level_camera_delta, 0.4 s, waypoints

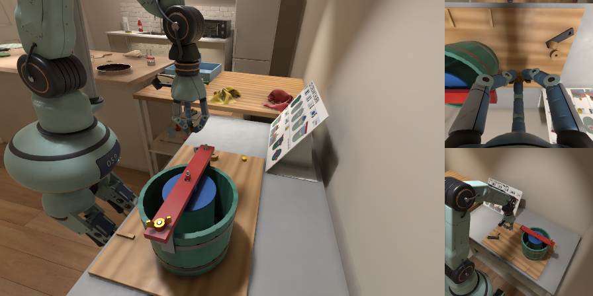R -81 280 520, 0 100 0, 69 0 72, 12, tips 0 -12 146, 12 7 147, -14 7 147. Base. Camera 1295, 2 56 83, 100 -4 0

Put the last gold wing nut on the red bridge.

R500491499499410501488t500504498i491497496m508497496 B500500500
